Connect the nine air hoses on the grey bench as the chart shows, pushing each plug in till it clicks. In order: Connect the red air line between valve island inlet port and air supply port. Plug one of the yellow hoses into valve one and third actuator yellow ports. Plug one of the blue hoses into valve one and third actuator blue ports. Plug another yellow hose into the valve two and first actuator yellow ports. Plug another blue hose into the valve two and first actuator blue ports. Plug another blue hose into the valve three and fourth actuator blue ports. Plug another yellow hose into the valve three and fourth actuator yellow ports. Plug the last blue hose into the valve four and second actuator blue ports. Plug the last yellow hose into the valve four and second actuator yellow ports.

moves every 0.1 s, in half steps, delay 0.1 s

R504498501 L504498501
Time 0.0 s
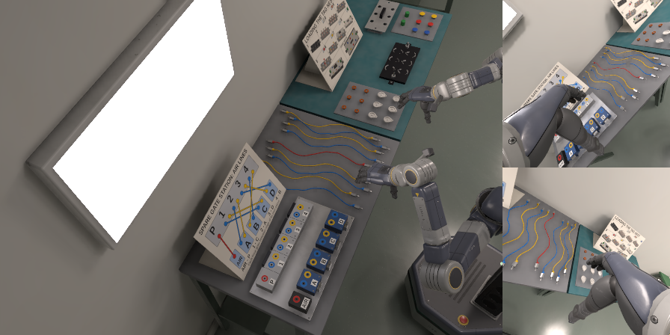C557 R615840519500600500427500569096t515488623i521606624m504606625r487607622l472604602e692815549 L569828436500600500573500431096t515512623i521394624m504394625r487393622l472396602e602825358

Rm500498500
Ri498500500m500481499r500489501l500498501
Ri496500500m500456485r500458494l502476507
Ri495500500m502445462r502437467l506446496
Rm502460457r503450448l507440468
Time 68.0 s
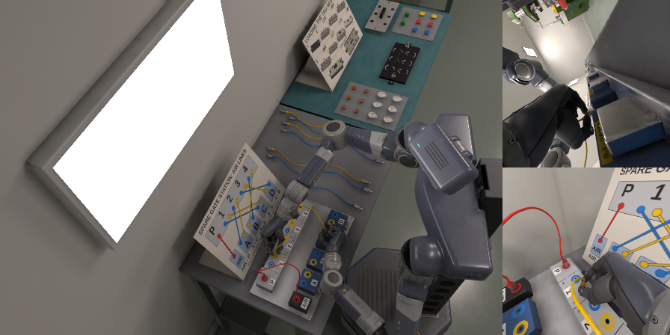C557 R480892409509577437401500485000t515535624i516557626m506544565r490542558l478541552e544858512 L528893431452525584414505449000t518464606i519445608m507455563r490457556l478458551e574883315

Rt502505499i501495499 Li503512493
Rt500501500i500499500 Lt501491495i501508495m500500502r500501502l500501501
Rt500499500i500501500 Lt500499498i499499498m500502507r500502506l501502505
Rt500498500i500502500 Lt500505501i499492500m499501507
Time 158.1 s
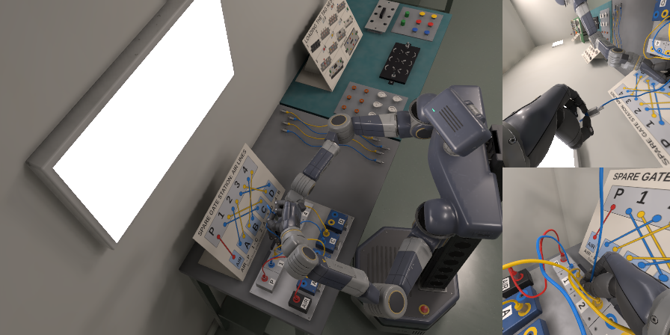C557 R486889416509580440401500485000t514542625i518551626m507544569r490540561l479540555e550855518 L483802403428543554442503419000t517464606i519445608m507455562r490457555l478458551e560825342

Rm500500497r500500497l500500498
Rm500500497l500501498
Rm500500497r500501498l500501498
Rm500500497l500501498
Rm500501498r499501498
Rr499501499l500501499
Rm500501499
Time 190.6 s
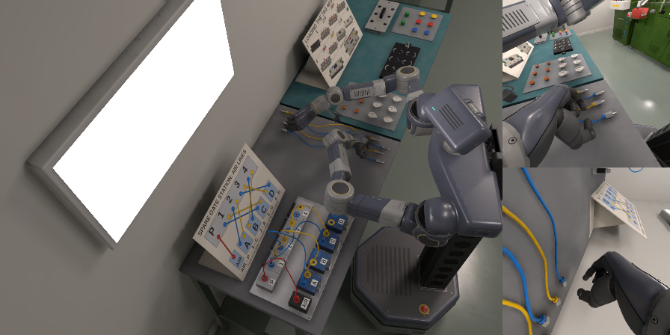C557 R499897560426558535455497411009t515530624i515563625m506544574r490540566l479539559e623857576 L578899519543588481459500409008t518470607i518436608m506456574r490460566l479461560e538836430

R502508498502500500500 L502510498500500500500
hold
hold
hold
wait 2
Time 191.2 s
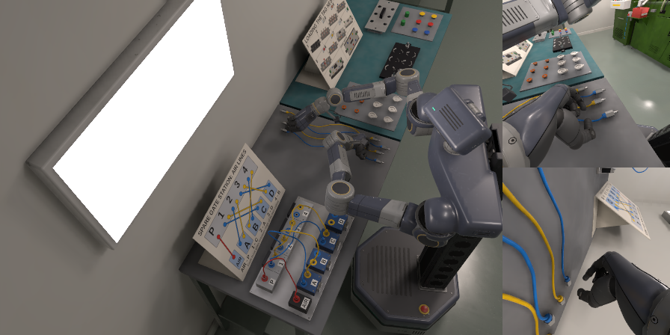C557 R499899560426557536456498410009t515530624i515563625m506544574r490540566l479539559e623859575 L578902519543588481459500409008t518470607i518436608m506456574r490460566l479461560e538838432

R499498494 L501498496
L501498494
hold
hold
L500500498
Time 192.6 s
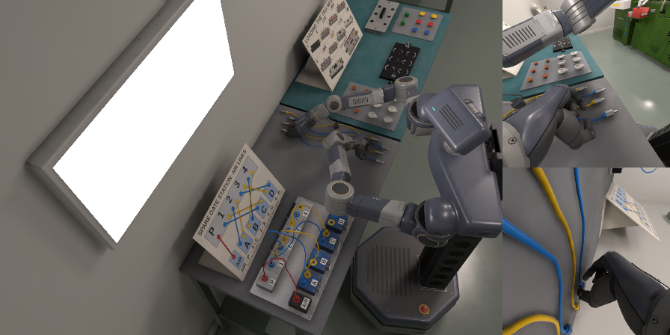C557 R499908559426557535456498410009t515530624i515563625m506544574r490540566l479539559e623867572 L578902519543588481459500409008t518470607i518436608m506456574r490460566l479461560e538838431

hold
Rt502500500
Rt502502500i500499500
Rt501505500i500495500
hold
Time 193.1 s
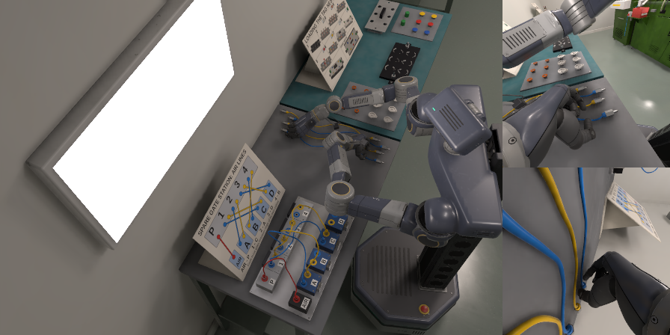C557 R499909559426557536455498410009t514530624i515564625m506544574r490540566l479539559e623867572 L578902519543588481459500409008t518470607i518436608m506456574r490460566l479461560e538838431

Rt501505500i501494500
Rt501505500i501493500
Rt501505500i501493500
Rt501501500i501493499
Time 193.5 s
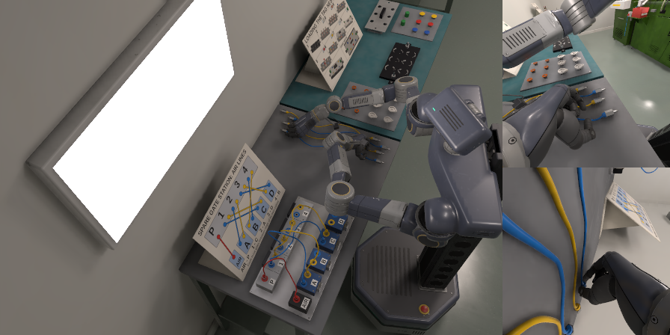C557 R499909559426557536456498410002t514535625i515560626m506544574r490540566l479539559e623867572 L578902519543588481459500409008t518470607i518436608m506456574r490460566l479461560e538838431

Rt501505498i502492497
Rt501510496i502488495m500500497r500501498l500500498
Rt502514495i503485494r500500497l501500497
Rm500500497
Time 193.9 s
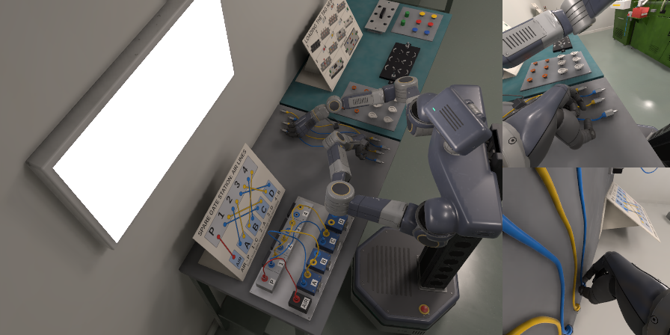C557 R499908559426557535456498410000t515536624i516558626m506544573r490540565l478539559e623867572 L578902519543588481459500409008t518470607i518436608m506456574r490460566l479461560e538838431

Rm500500497r500500497l501501497
Rm500500497r500500497
Rm500500497l500500498
Rm500500497r500500497l500500498
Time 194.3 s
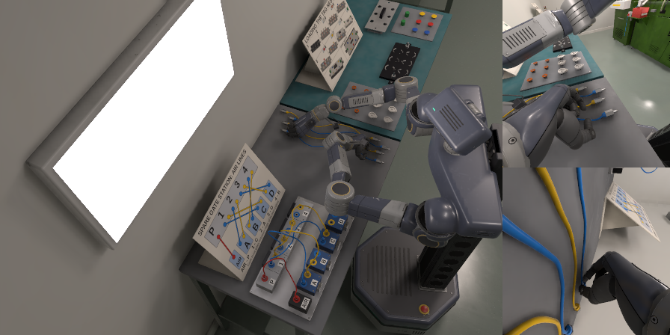C557 R499908559426557536456498410000t515537624i516557626m506544569r491540561l479540555e623867572 L578902519543588481459500409008t518470607i518436608m506456574r490460566l479461560e538838431

R502500498
R502496498m500500497r499501497l500501498
R502490498
R502482498t501512496m500500497l500501498
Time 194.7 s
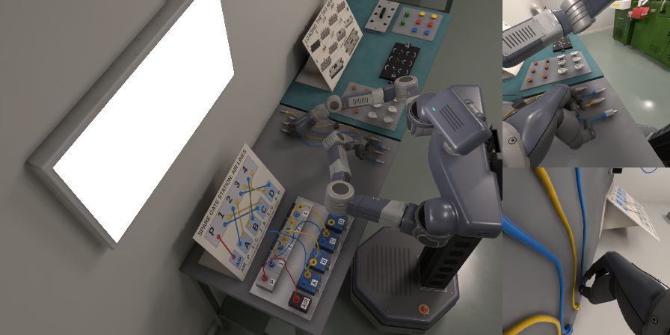C557 R499908559426557535456498410000t515537624i517557626m506544565r490540558l479540553e623867573 L578902519543588481459500409008t518470607i518436608m506456574r490460566l479461560e538838431

R501468496t501508498i501490497m500501498r500501499
R499454494t500505499i500492498m500501499r500502500l500501500
R498436489500498500500m500500501l500500501e493454517
R495422485500496500500t501507498m500500502r500501501e488446518
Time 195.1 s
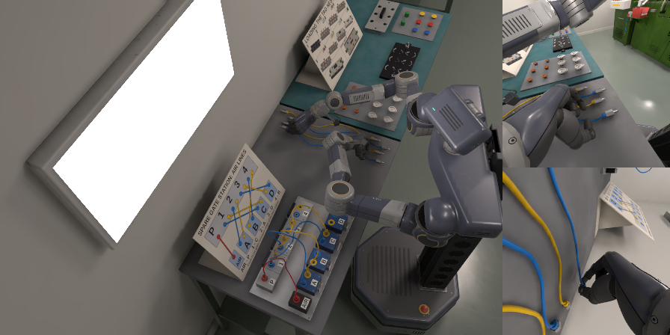C557 R499901559426558535456498410000t515536625i516557626m506545563r490542557l478542552e623862574 L578902519543588481459500409008t518470607i518436608m506456574r490460566l479461560e538838431

R493414482500494500500t501508498e489446516
R494412480500494500500e485446513
R494414480500494500500e488452510
R495422483e489460506
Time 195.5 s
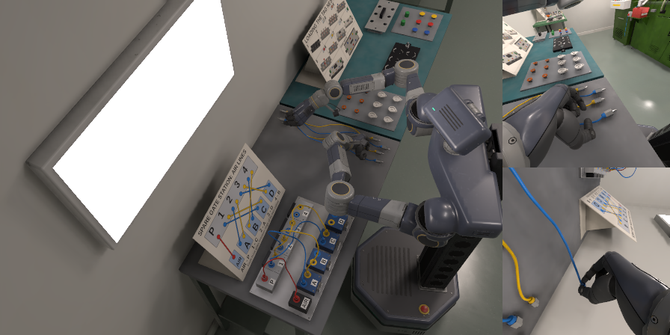C557 R497882555425558532459498409000t515536625i516557626m506545565r490542558l478541552e620850578 L578902519543588481459500409008t518470607i518436608m506456574r490460566l479461560e538838431

R497442485500496502500e487468504
R498462489e491480502
R499480496e494494501
Re496504499
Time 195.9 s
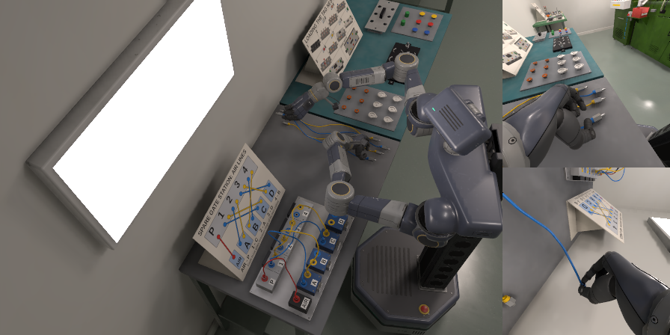C557 R496871553424557530461498408000t515536625i516557626m506545565r490542558l478541552e619842579 L578902519543588481459500409008t518470607i518436608m506456574r490460566l479461560e538838431

hold
hold
hold
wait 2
L507514493500492500500
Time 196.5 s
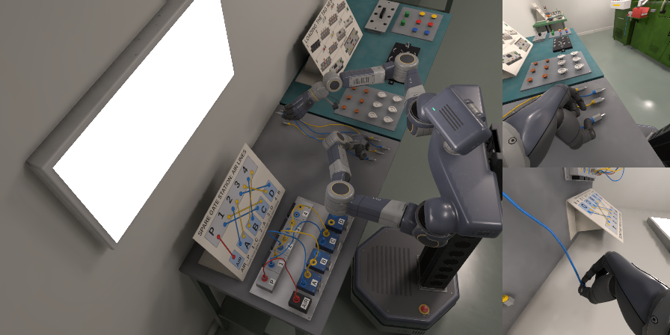C557 R496871553424557530461498408000t515536625i516557626m506545565r490542558l478541552e618842579 L578902519543588481459500409008t518470607i518436608m506456574r490460566l479461560e538838431

L514532491500484500500
L512542490500486500500
L508542491502492500500
L503530495
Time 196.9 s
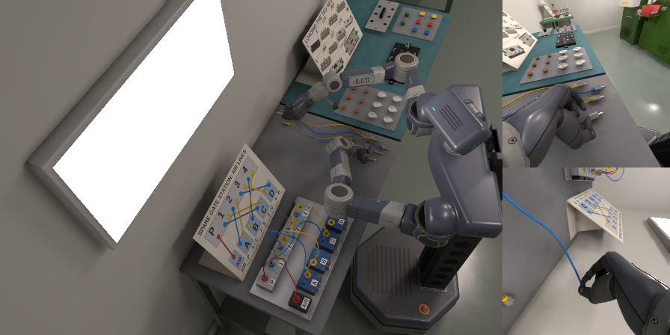C557 R496871553424557530461498408000t515536625i516557626m506545565r490542558l478541552e618842579 L579908518545588484467500406008t518470607i518436608m506456574r490460566l479461560e537840429

L502516498
hold
hold
hold
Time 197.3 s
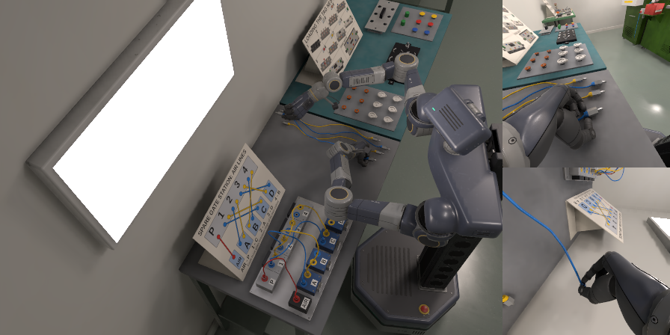C557 R496871553424557530461498408000t515536625i516557626m506545565r490542558l478541552e618842579 L580912518545588485468500405008t518469606i518436608m506456574r490460566l479461560e537842429

Lt500496500i501505500
hold
Li500505500
Lt499498500i500505500
Lt499498500i500505500
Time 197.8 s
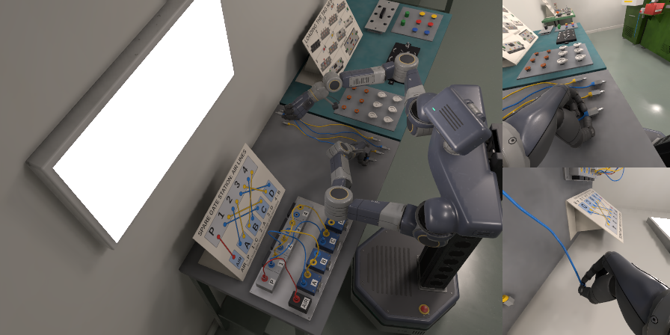C557 R496871553424557530461498408000t515536625i516557626m506545565r490542558l478541552e618842579 L580912517545588485468500405003t518466606i518441608m506456574r490460566l479461560e537842429

Lt500500499i501502499l500500499
L501502496t500494496i501506495m500500497r500500498l501499498
Lt501490494i502510493r500500497l501500497
Lt500494497i501505497m500500497r500500497l501499497
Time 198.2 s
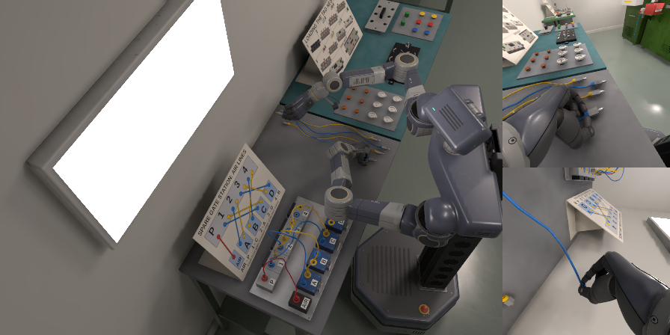C557 R496871553424557530461498408000t515536625i516557626m506545565r490542558l478541552e618842579 L580912517545588485468500405001t518466606i519443607m506456574r490460566l479461559e537842429

Li501506498m500500497r500500497
L502498498t500495498m500500497r500500497l501500498
Lm500500497r500500497l500500498
R503498496 L502496498t500494497i501506497m500500497r500500497l500500498
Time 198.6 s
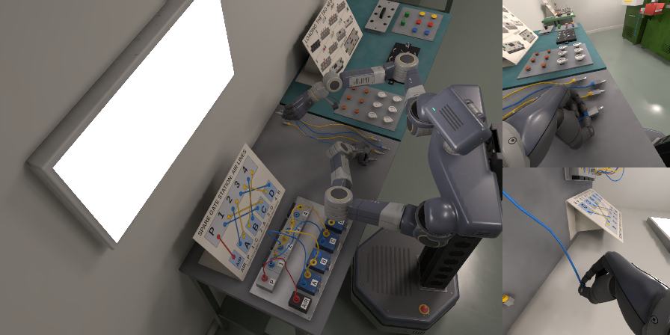C557 R496871553424557530461498408000t515536625i516557626m506545565r490542558l478541552e618842579 L580912517545588485468500405000t518465606i519444607m506456569r490460561l479460555e537842429

R501496494500500498500 L502494498m500500497r500499497l500500498
R501492484496502497500 L502488498m500500497r500499497l500499498
R500488467493504495500 L501482496m500500497l500499498
R498484449487506493500 L499472494502500502500
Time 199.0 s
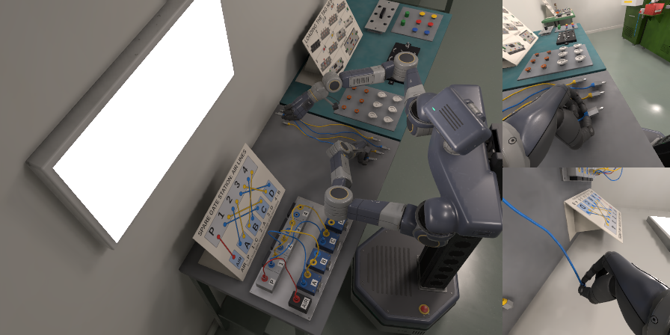C557 R496871552425559530461497408000t515536625i516557626m506545565r490542558l478541552e618841579 L580911517545588485468500405000t518465606i519444608m506456566r490459558l479460553e537842429

R495482434483508493500e470442498 L496462489507502507500m500499498r500499499l500499499
R493480423479510492500e464434495 L494456480512504513500
R492482417477508493500e459438490 L491450472517506518500
R494486417476506495500 L489448465520508522500r499499499
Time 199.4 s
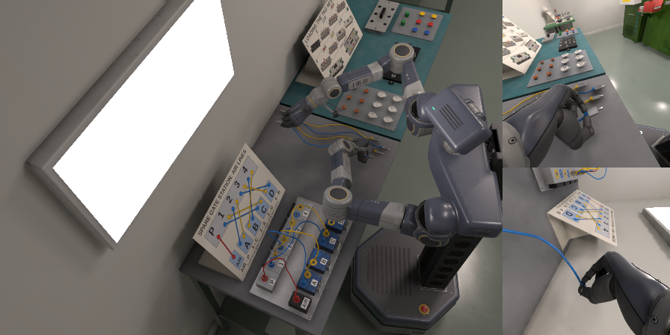C557 R495867536431567526454487412000t515536625i516557626m506545565r490542558l478541552e612829579 L578903515538592490466504406001t518465606i519444608m506455563r490458557l478459551e536835425

R500490420475506495500e464474489 L486448460524512525500t500493497i501507497
R509494422473506494500e475498495 L484450458524512525500r500499499
R519498426473508493500e476508495 L484452458524512525500
R525502427471508490500e484522501 L486452458525514526500t501492496i502508496
